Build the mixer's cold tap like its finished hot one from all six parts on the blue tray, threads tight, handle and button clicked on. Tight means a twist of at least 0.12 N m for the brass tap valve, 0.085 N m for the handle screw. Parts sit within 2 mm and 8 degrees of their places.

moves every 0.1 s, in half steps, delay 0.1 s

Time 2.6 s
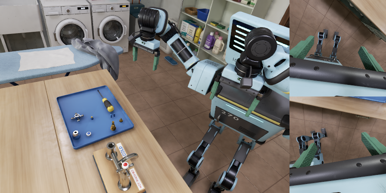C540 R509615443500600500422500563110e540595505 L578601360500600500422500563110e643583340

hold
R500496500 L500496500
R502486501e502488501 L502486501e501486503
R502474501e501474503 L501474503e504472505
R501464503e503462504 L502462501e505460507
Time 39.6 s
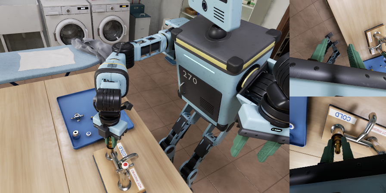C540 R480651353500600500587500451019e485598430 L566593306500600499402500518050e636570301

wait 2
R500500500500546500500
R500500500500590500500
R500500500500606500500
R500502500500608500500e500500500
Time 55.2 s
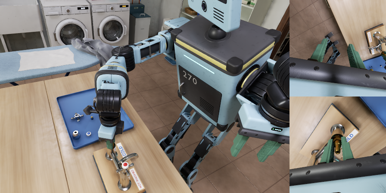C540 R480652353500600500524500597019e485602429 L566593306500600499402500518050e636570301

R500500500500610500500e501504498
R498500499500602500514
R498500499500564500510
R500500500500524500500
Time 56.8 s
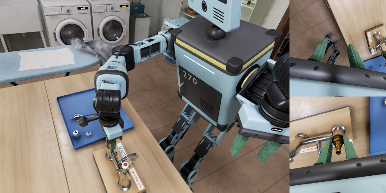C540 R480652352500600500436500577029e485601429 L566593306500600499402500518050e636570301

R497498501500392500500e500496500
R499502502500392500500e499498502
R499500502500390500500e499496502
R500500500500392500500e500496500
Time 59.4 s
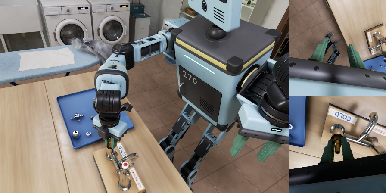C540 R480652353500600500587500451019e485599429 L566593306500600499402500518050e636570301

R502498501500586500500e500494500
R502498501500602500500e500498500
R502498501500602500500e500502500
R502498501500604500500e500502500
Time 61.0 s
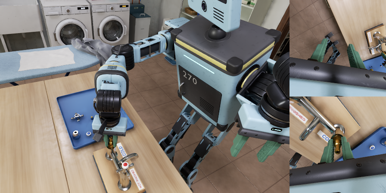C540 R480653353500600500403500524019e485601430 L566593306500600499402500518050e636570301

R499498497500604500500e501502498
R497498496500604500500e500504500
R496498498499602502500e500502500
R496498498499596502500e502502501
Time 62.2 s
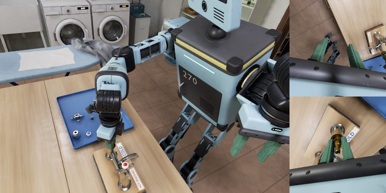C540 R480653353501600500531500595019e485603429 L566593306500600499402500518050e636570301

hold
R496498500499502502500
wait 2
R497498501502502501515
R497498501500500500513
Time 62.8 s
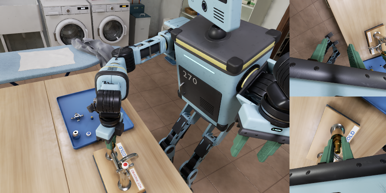C540 R480653353501600500534500594019e485603429 L566593306500600499402500518050e636570301

R497498501499500502500
hold
R500496500
R498474499
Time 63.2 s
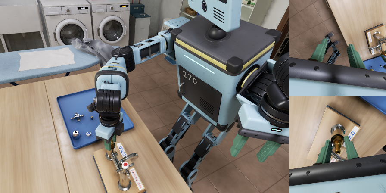C540 R480652353500600500535500594032e485603430 L566593306500600499402500518050e636570301

R498446499e499464497
R496422503
R491414509500498500503
R466430525501488498500
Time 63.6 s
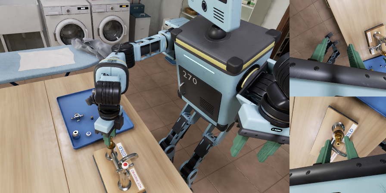C540 R479640353500600500535500594032e484595430 L566593306500600499402500518050e636570301

R438456542501478498505
R421500553500470500500
R417538555500464500503
R423564553502464501500e469526549
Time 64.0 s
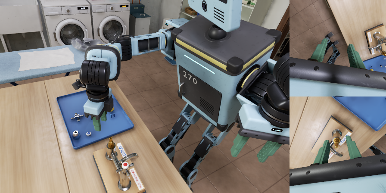C540 R466634362500600500517500598043e478595438 L566593306500600499402500518050e636570301

R427568549500466500504e475526546
R429568546500468500500
R427568542500470500503
R426572544500470500500
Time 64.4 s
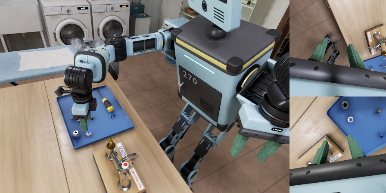C540 R452647371500600500495500600047e475599445 L566593306500600499402500518050e636570301

R431570542499472502500
R451560530499480502500
R473548517
R490526506500496500500
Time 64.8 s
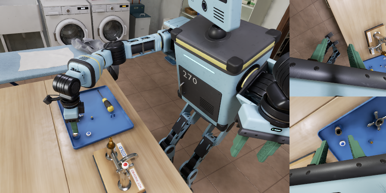C540 R438663380500600500475500597050e474607448 L566593306500600499402500518050e636570301

hold
hold
hold
R502518496
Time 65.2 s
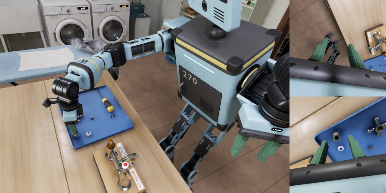C540 R437665380500600500474500597050e474607448 L566593306500600499402500518050e636570301

R503536495
R502546496
R498542499
R500534500
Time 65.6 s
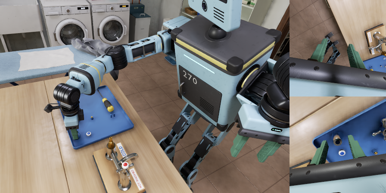C540 R437673380500600500474500597050e475611446 L566593306500600499402500518050e636570301

R501522498
R501510498
hold
hold
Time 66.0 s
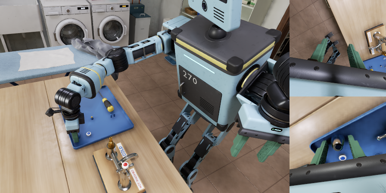C540 R438676379500600500474500597050e476613446 L566593306500600499402500518050e636570301

hold
R500500500500500500478
hold
hold
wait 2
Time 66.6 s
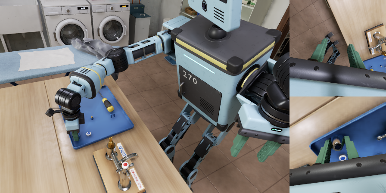C540 R438676379500600500474500597033e476613446 L566593306500600499402500518050e636570301

R500500500500500500493
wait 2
R502476496500500500504
R506448494e490470506
R517424489e488458509
R534414484
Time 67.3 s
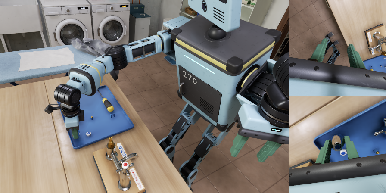C540 R439667378500600500474500597033e474608447 L566593306500600499402500518050e636570301

R548414471
R558422461
R565430451502500501500
R569434449
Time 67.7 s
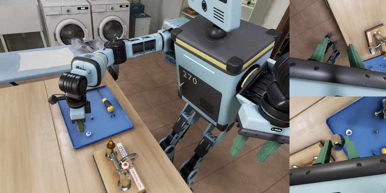C540 R449652372500600500474500597033e474602445 L566593306500600499402500518050e636570301

R575438450
R579440452e523466462
R579442452e527464460
R575448455e532470458
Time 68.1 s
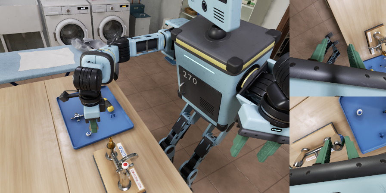C540 R467637360499600500474499597033e480594435 L566593306500600499402500518050e636570301

R569474458e530486462
R558502465e525500471
R535528478
R515532490
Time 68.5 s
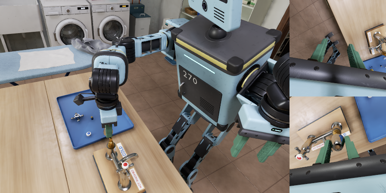C540 R480635352499600501474499597033e486593428 L566593306500600499402500518050e636570301

R503526499
R500508500
hold
hold
hold
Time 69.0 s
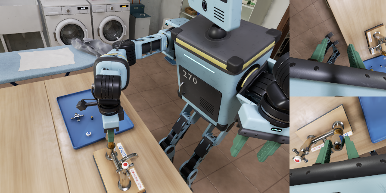C540 R480639352500600500475499597033e486595428 L566593306500600499402500518050e636570301

R500504500
R501508503
R501510503
R499508502
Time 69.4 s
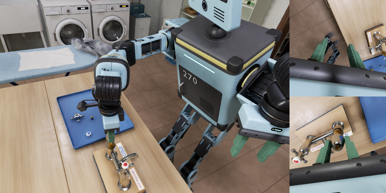C540 R480640352500600500474500597033e485596429 L566593306500600499402500518050e636570301

R500510500
R500510500
R502512501
R502512501
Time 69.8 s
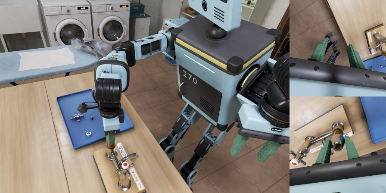C540 R480642352500600500474499597033e485597429 L566593306500600499402500518050e636570301

R502512501
R500510500
R500510500
R500510500
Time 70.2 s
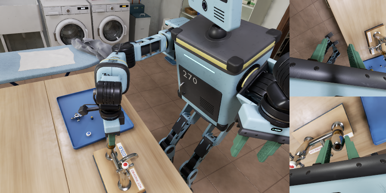C540 R480645353500600500474499597033e485598429 L566593306500600499402500518050e636570301

R500510500
R500510500
R500508500
R500508500
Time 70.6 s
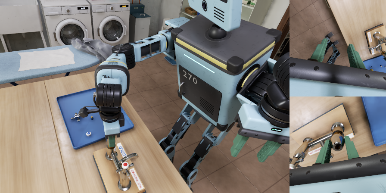C540 R480647352500600500474499597033e485599429 L566593306500600499402500518050e636570301

R500508500
R499510502
R499510502
R500510500
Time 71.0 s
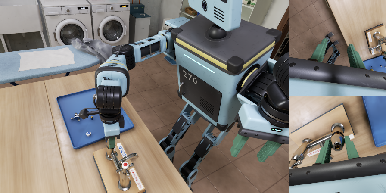C540 R480649353500600501474499597033e485601429 L566593306500600499402500518050e636570301

R501510498
R501510498
R500508500
R500506500
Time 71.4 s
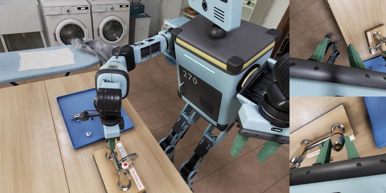C540 R480651353500600500474499597033e485602429 L566593306500600499402500518050e636570301

R500504500
R500504500
R500504500
R498504499
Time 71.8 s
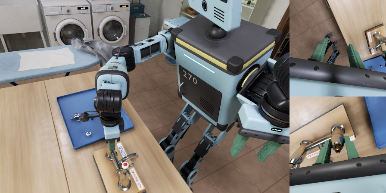C540 R480652353500600500474499597033e485602429 L566593306500600499402500518050e636570301

hold
R500502500
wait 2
R500502500500500500515
R500502500500500500512
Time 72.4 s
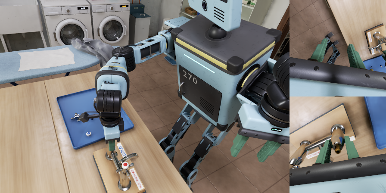C540 R480652353500600500474500597037e485602429 L566593306500600499402500518050e636570301

hold
hold
R500486500
R500460500
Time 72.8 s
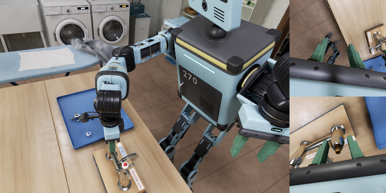C540 R480652353500600500474500597045e485603429 L566593306500600499402500518050e636570301

R499434502e496460500
R497416505e496450503
R485416519500504500504e489454512
R466428536500508500500
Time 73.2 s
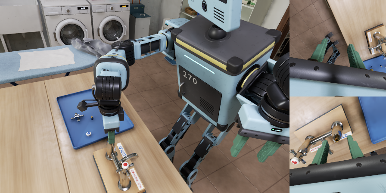C540 R479635354499600500475500597049e484593430 L566593306500600499402500518050e636570301

R446464557501514498500
R430498569501522498500
R425526575500526500500
R430542578500524500500
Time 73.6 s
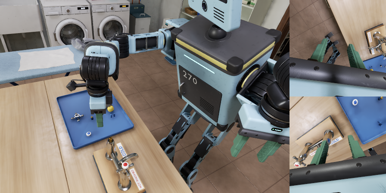C540 R467632366500600500487500599049e478592439 L566593306500600499402500518050e636570301

R434548578500522500505e465524577
R438552576500522500500
R438550571500522500504
R437554568501520498500
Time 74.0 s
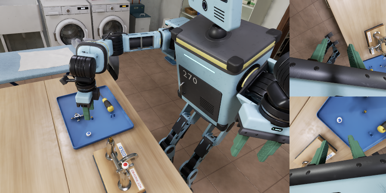C540 R452644384500600500506500600049e469600459 L566593306500600499402500518050e636570301

R437552568500520500505
R438552571500520500500
R438552571500520500503e491518554
R438552571500522500500
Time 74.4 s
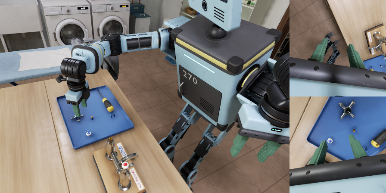C540 R438655399500600500521500598056e467605471 L566593306500600499402500518050e636570301

R450548557502518501500
R469542536502510501500
R485532515
hold
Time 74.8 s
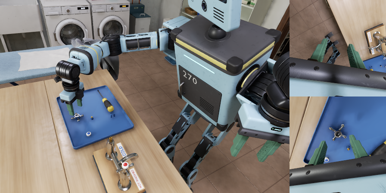C540 R431663408500600501529499596056e466608476 L566593306500600499402500518050e636570301

hold
hold
hold
R503520499500498500500
R504540500498496499500
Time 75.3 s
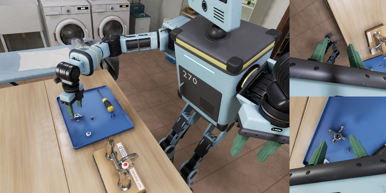C540 R431665408500600501529499596056e467609476 L566593306500600499402500518050e636570301

R504548502
R499542502500498500500
R498532499
R500522500
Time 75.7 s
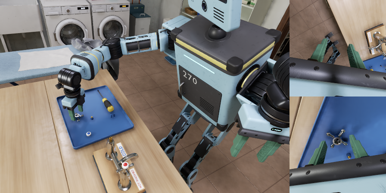C540 R431674408500600500527500596056e468614475 L566593306500600499402500518050e636570301

R500510500
hold
hold
hold
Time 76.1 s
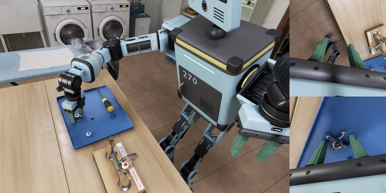C540 R431676408500600500527500596056e468615475 L566593306500600499402500518050e636570301

R500500500500500500468
hold
hold
hold
hold
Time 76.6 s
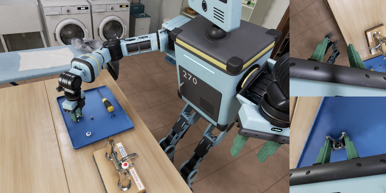C540 R431676408500600500527500596032e468615475 L566593306500600499402500518050e636570301

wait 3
R503474499
R507446495e494470506
R517424482
R528420470
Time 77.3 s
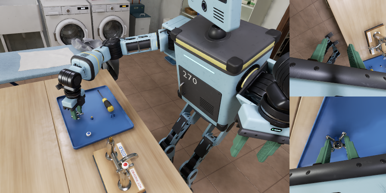C540 R432669407500600500527500596032e467610476 L566593306500600499402500518050e636570301

R537422457500500500500
R544428449
R551436441
R553442436
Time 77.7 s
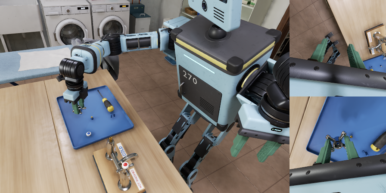C540 R440653398500600500527500596032e467604469 L566593306500600499402500518050e636570301

R556448431500502500500e509470441
R559454430e514470437
R563458427e520476434
R566462425e525478429
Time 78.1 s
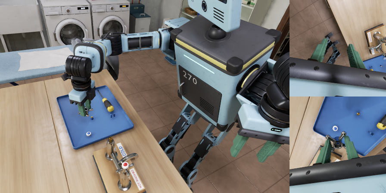C540 R453642383500600500528500596032e470598455 L566593306500600499402500518050e636570301

R570466422500502500500e530480425
R571464420e535478423
R566470425e539480428
R564478430e542482432
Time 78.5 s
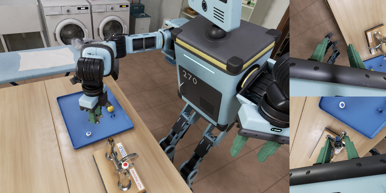C540 R468634366500600500529500596032e477594439 L566593306500600499402500518050e636570301

R556496439e541490442
R546510450
R527524467
R513532484
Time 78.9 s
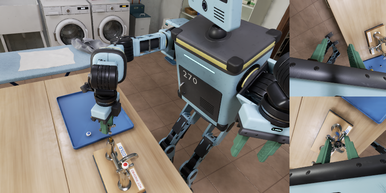C540 R479634354500600500529500596032e485593429 L566593306500600499402500518050e636570301

R503522495
hold
R500500500
hold
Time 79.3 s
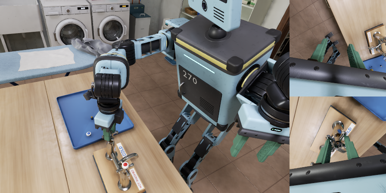C540 R480638353500600500529500596032e485595429 L566593306500600499402500518050e636570301

R500500500500502500500
R500504500
R502506501
R502508501
R502508501
